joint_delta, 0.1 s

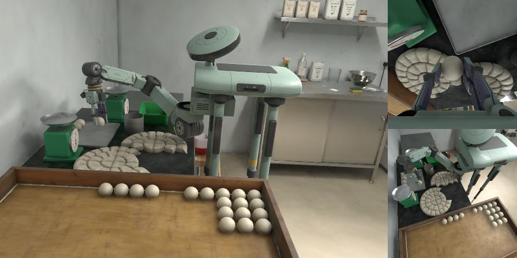R joints 54 108 -68 97 -57 107 76, 660 15 145, -13 13 -98, -40 -92 -7, 44. Torso joints 619. Base. Camera 216 1521 717, -1 -93 -36, -100 -1 6

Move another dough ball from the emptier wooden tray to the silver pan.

R486510453391485511529499
